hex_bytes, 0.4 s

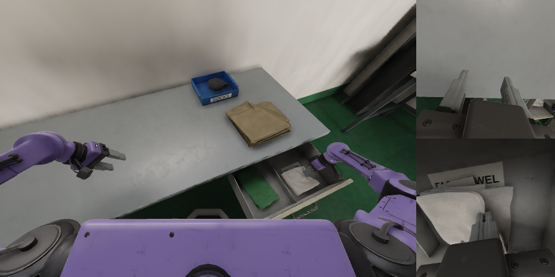R 570 783 268, -20 97 -14, 90 24 36, 3. L -363 508 217, 32 93 20, 78 -37 50, 55. Base. Head 0 57. Camera 1453, 0 84 54, 100 0 0

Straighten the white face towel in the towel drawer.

805787785800800800FFF8008008008008008006AE800800800800800
